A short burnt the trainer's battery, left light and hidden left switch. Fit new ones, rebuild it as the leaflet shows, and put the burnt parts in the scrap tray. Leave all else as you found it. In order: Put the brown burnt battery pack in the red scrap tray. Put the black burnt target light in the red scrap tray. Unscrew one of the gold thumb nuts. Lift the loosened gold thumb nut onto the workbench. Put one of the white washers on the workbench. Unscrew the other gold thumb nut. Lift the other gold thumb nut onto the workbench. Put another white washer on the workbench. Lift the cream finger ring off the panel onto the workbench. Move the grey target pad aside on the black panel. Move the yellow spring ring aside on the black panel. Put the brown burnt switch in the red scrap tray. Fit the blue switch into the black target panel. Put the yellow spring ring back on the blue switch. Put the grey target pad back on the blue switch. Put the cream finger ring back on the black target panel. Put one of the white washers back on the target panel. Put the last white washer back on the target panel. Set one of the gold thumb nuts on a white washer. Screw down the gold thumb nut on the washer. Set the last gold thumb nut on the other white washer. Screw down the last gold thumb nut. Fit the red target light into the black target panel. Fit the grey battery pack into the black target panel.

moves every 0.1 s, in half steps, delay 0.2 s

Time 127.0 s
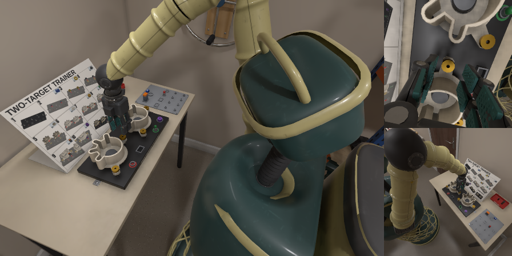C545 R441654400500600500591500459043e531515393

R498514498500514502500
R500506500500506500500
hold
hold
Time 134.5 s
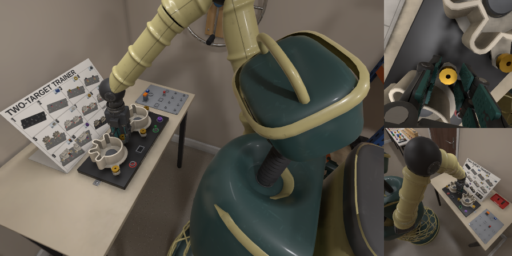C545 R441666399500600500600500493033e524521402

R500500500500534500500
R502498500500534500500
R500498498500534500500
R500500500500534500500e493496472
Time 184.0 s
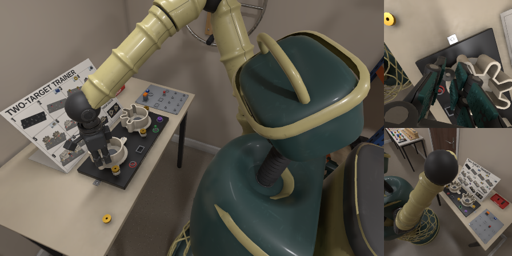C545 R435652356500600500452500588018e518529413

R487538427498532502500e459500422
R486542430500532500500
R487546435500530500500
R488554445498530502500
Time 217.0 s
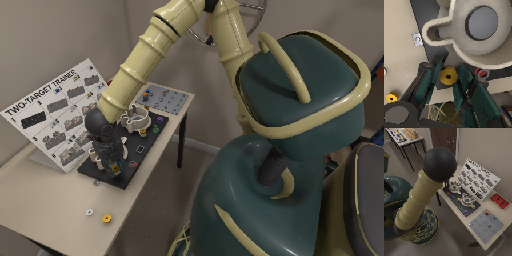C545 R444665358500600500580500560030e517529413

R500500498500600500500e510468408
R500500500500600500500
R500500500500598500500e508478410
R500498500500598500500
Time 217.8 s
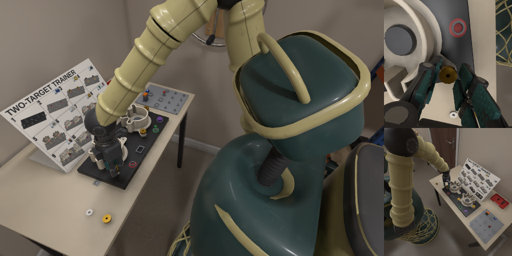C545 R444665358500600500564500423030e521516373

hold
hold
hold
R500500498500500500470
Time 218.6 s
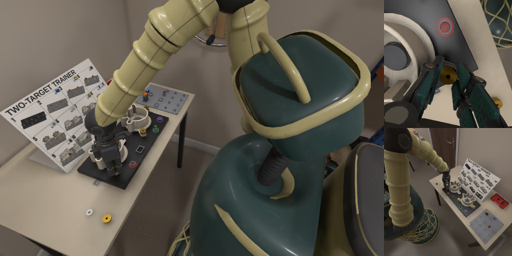C545 R444665358500600500544500410025e521515364

R500494500500484500500e505500519
R500490500500468500500
R500490500500454500500
R500490500500440500500e502502559
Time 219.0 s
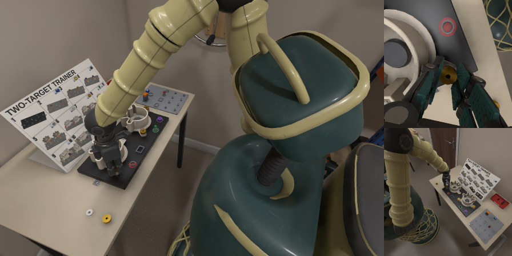C545 R444665358500600500552500415024e521516366

R500490500500422500500e500506581
R500490500500404500500e499512595
R500490500498398500500e498520601
R500490500498398500500e498526603
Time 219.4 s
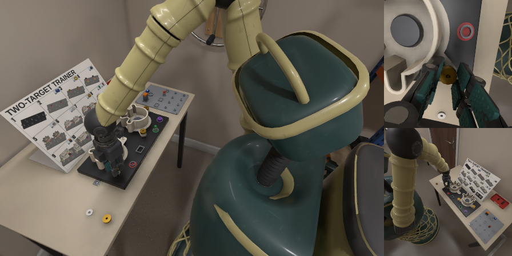C545 R444665358500600501588500453024e521517378

R500490500498398500500e493532604
R500490500498398500500e493536604
R500490500498398500500e492542602
R500490500498398500500e491548598
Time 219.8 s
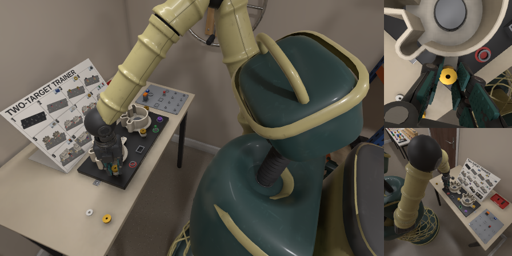C545 R444665358500600501595500530024e519522399

R500490500498398500500e492552592
R500490498498398500500e490556588
R500490498498396500500e489558581
R500490500498396500500e491558574
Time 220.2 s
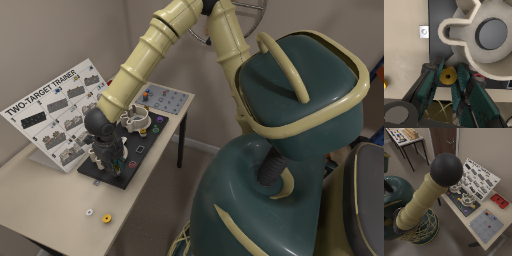C545 R444665358500600500546500589024e516532419

R500490500500398500500e490558567
R500490500500400500500e491556559
R500492500498414500500e494546548
R500492498498436500500e496534534
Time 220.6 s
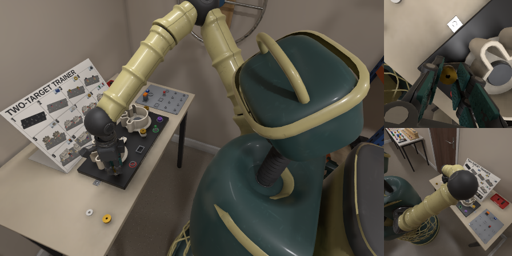C545 R444665358500600501468499595024e513545435

R500492498500464500500e499520518
Re501506506
hold
hold
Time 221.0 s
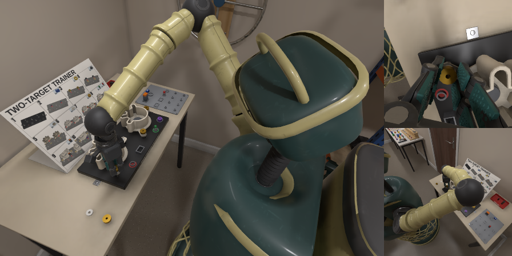C545 R444665358500600500433500574024e511553442

R500492500500476500500
R498492500500448500500
R498492500500426500500e495536530
R498492498500410500500e491548537
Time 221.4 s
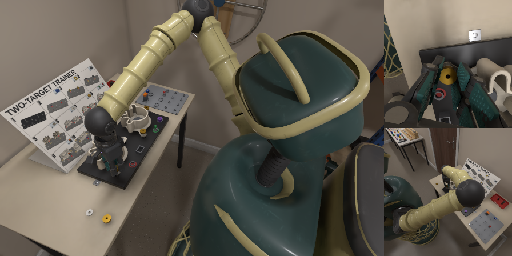C545 R444665358500600500424500564024e511554443

R500492500500402500500e492546533
R500492500500400500500e493544529
R498492500500400500500e493544527
R498492500498400500500e493542525
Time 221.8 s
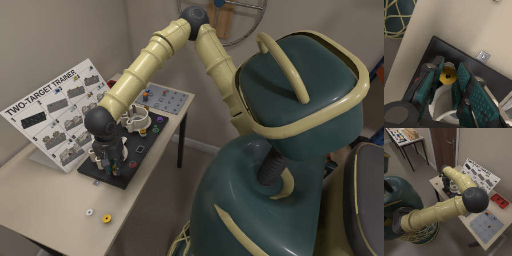C545 R444665358500600500400500501024e509564450

R498492498500402500500e492540521
R498492498500402500500e493538519
R498492498500400500500e493538519
R498492498500400500500e493536517
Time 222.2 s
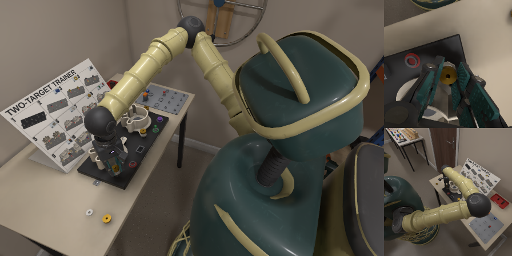C545 R444665358500600500427500431024e507574456

R498492500500400500500e493534515
R498492500500400500500e494534513
R498492500500402500500e494532511
R498492500500404500500e494530509
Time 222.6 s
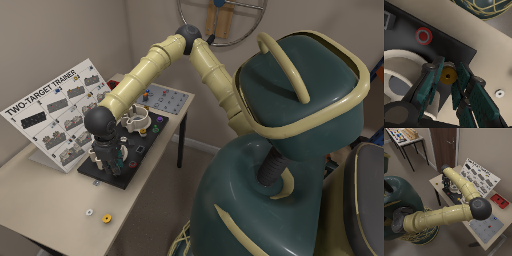C545 R444665358500600500496500400024e505583459

R498492498500418500500e496522509
R498492498500438500500e497518508
R498494498500464500500e499510506
R500500498
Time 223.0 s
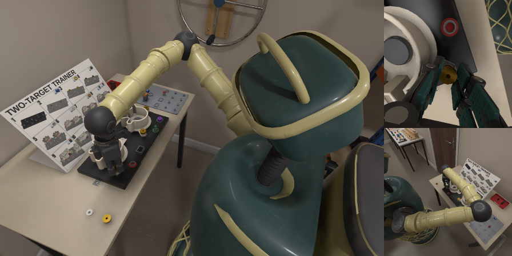C545 R444665358500600500558500419024e503590462

hold
hold
R500496498
R501488496500502500500
R506482489500510500500
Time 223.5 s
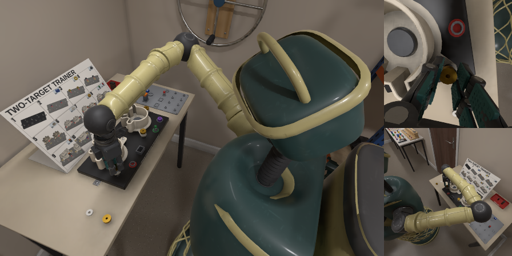C545 R444664359500600500567500425024e503592462

R510478479500522500500
R512482468500538500500
R516490458498552498500e485470473
R516496454498556498500e481472470
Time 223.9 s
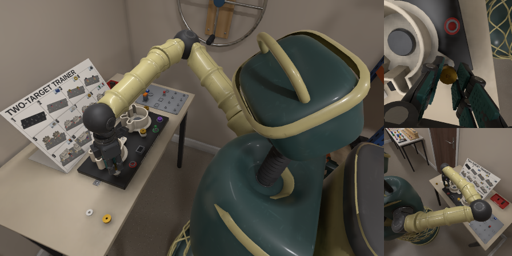C545 R445660357499600500560501420024e503588460

R514502458500558500500e481472468
R511508461500558500500e483472469
R509514463500558500500e483474469
R507518463500558500500e482474466
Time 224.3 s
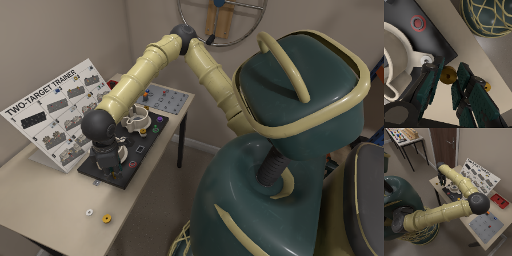C545 R448659347500600500522500402024e499581454

R506518465500558500500e482474466
R506520467500558500500e482476466
R505524470498558502500e485478469
R504532476498558502500e487484471
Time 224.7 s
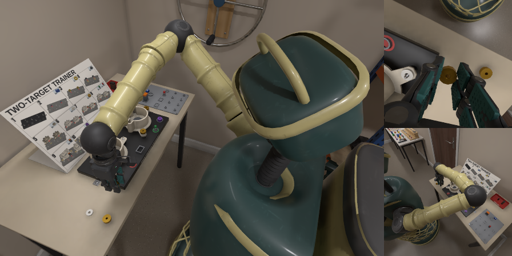C545 R449663339500600501477501403024e495575446

R503536484500556500500e485488473
R502536488500546500500e486494477
R499532492500534500500e487496481
R499528494500520500500e488502488
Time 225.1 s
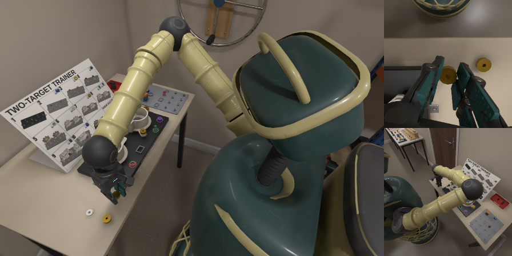C545 R450671334500600500434500425024e491571438

R500522498e491508496
R500518500
R500514500
R500510498
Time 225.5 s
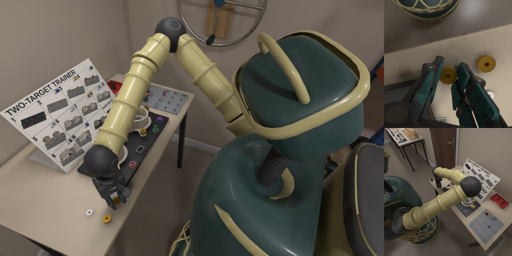C545 R450677333500600500425500434024e489572436

hold
R500502500
hold
hold
R500502500500500500514
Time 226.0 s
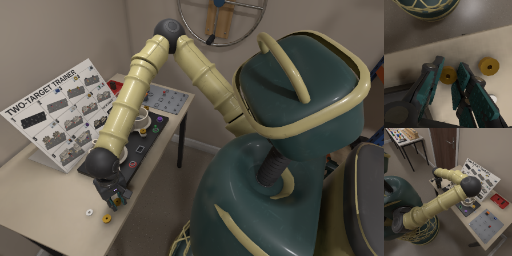C545 R450679333500600500425500434024e488572436

R500502500500500500512
hold
hold
hold
hold
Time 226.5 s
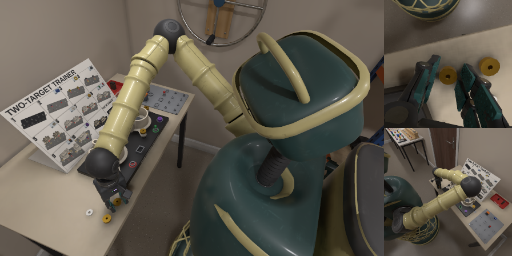C545 R450679333500600500425500434036e488573436

R500490500
R502476502
R498460510500504500500
R496448522500508500500e533480520
R493440537500514500500e545480532
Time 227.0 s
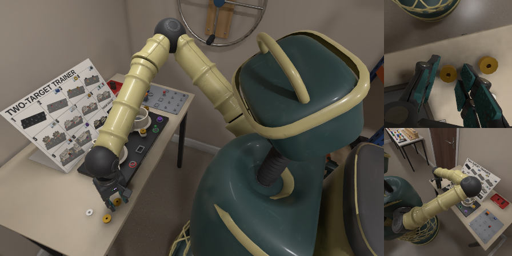C545 R450677333500600500425500434036e489571436

R493442552500520500500e554478538
R486454565500522500500e555484542
R481472570500522500497e549496543
R477488569500520500500e540504538
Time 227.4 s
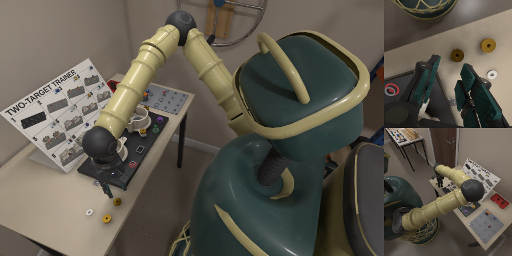C545 R449665341500600500419500442036e499566443

R481498562502514500497e531508530
R489504541502508500500
R495508519
R497506506
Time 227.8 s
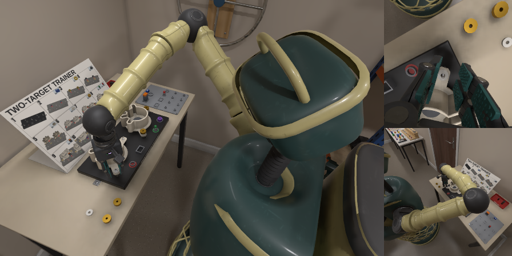C545 R445661356500600499411499454030e508567452

hold
hold
R500504500
R500510500500500500496
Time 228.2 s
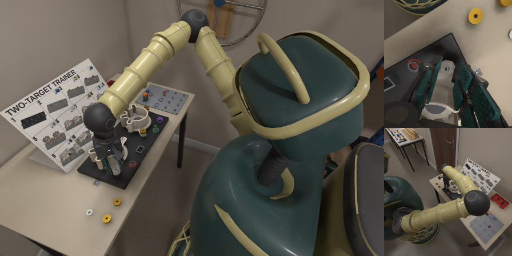C545 R444662358500600500411500455030e509568453

R500514500
R500518500
R500518500
R500514500
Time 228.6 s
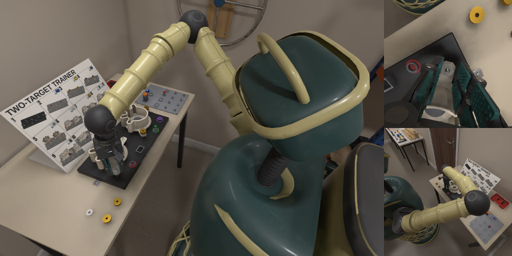C545 R444664359500600500411500455026e509568453

R500512498
R500510498
R500508500
R500504500
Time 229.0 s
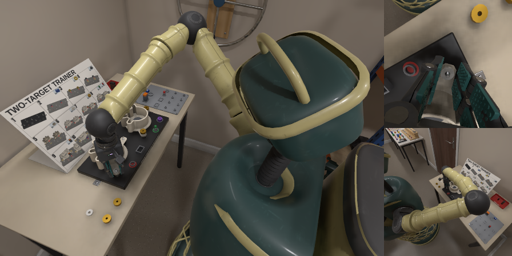C545 R444668358500600500411500455026e507569453

hold
hold
R500502500500500500474
hold
hold
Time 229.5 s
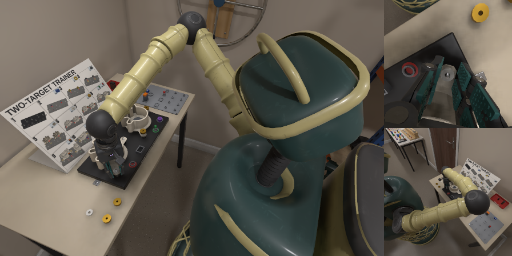C545 R444668359500600500411500455026e507569453

hold
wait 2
R500496498
R500492498
R500484500e504500503
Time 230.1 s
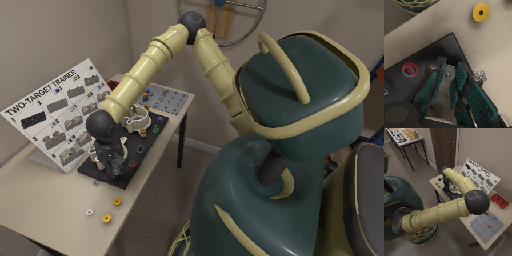C545 R444669359500600500411500455018e507569452

R500480500e505498505
R500478500e506494501
R499478496
R498482479
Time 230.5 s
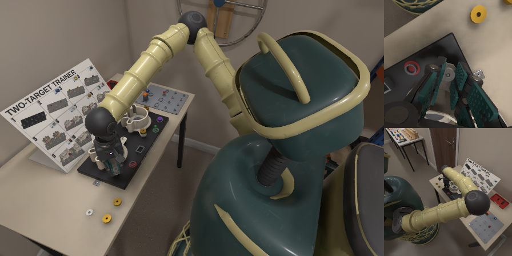C545 R444665359500600500411500455018e508569453

R495490459
R489498449
R481508448e458500462
R477518449e452510461
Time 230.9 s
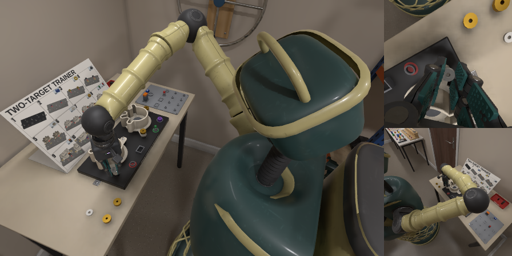C545 R444662354500600500411500455018e506566450

R474528453e450514461
R474538461e453518465
R477546469e458522472
R483546481
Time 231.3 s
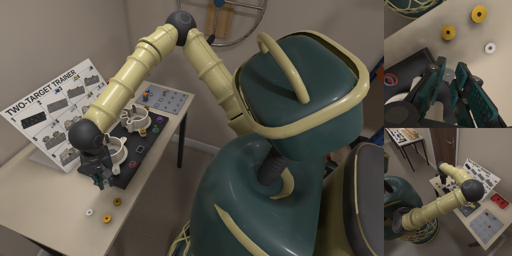C545 R439665343500600500411500455018e496567440

R490542488
R495532495
R498524500
R500518500
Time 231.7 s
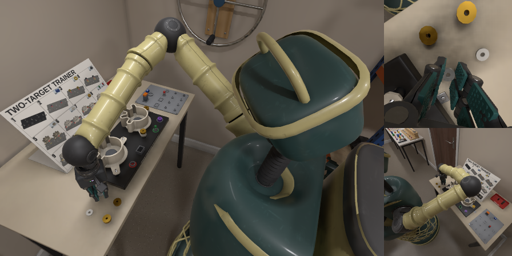C545 R435675338500600500411500455018e488571435

R500512500
R500508500
R502506500
Re498508502
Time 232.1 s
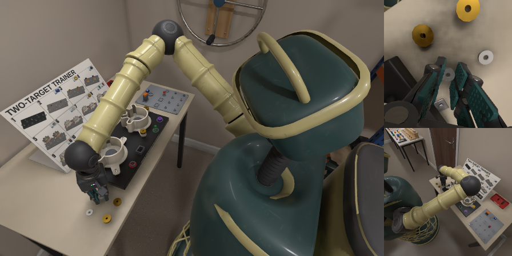C545 R434680338500600500411500455018e486573435

hold
R500502500
hold
R500502500500500500514
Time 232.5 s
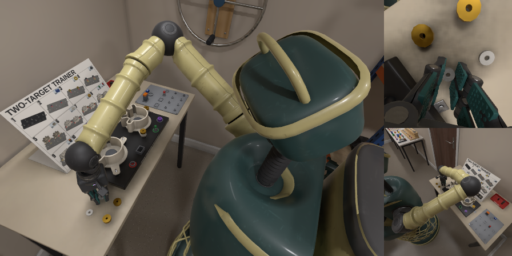C545 R435680338500600500411500455018e486574435

R500502500500500500512
hold
hold
hold
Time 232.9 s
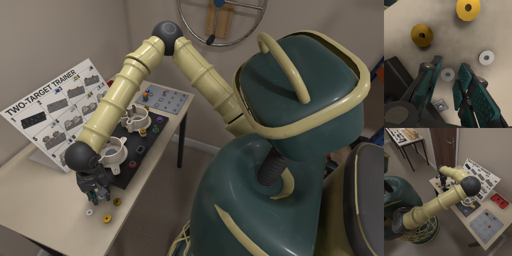C545 R434680338500600500411500455033e486574435

hold
R500492498
R500480498
R500460500
R501446504e521480508
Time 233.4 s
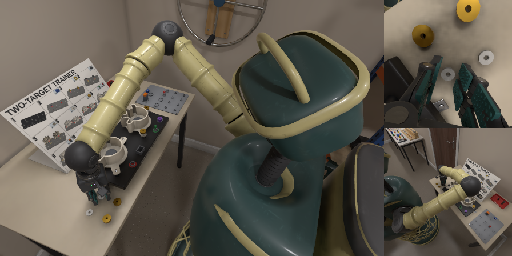C545 R435679338500600500411500455031e486574435

R504432511e530476515
R505426519e537472519
R507428530500498498500e542476526
R509438540500494498500e545484532
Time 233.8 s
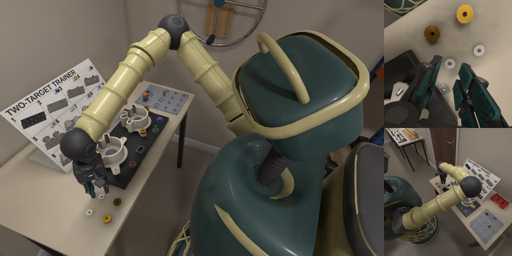C545 R435666339500600500411500455031e491569437

R512450557500492500500e551492544
R514460568500490500500e556500553
R513470573500486500500e555508555
R513480577500484498500e554514552
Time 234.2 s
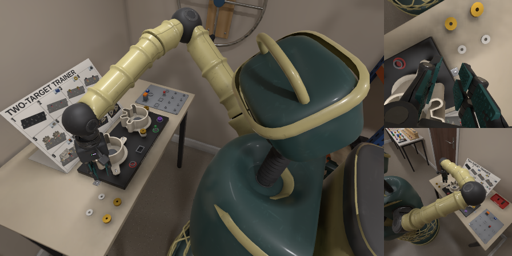C545 R437653350500600500413500451031e502565445

R512488579502484498500e554518552
R512492581502484500500e554522552
R510496583500484500500e554524550
R510500579500484500500e553526546
